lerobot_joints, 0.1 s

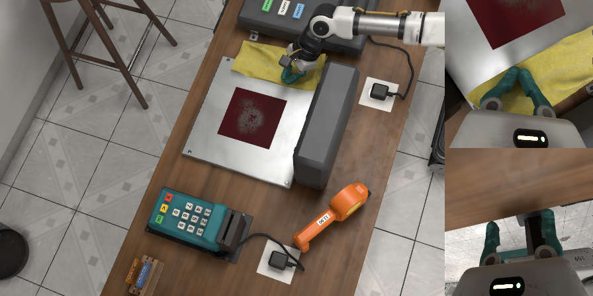R joints -32 20 2 104 -1 55 35, 399 46 59, 1 0 -100, 0 -100 0, 72. L joints 28 75 48 32 107 -61 54, 686 414 28, 34 42 -84, 77 -64 -1, 0. Torso joints 612. Camera 437 1037 1256, 26 -29 -92, -92 -36 -14
{"right_j1.pos": -31.6, "right_j2.pos": 20.3, "right_j3.pos": 2.4, "right_j4.pos": 104.5, "right_j5.pos": -1.3, "right_j6.pos": 54.8, "right_j7.pos": 34.6, "right_grip.pos": 100, "left_j1.pos": 28.1, "left_j2.pos": 75.3, "left_j3.pos": 48.0, "left_j4.pos": 31.9, "left_j5.pos": 107.3, "left_j6.pos": -61.2, "left_j7.pos": 53.6, "left_grip.pos": 0, "t1.pos": 611.8}

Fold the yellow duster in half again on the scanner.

{"right_j1.pos": -31.6, "right_j2.pos": 20.4, "right_j3.pos": 2.4, "right_j4.pos": 104.4, "right_j5.pos": -1.3, "right_j6.pos": 54.9, "right_j7.pos": 34.6, "right_grip.pos": 100, "left_j1.pos": 28.3, "left_j2.pos": 75.1, "left_j3.pos": 46.3, "left_j4.pos": 32.9, "left_j5.pos": 105.4, "left_j6.pos": -59.1, "left_j7.pos": 57.0, "left_grip.pos": 0, "t1.pos": 611.7}
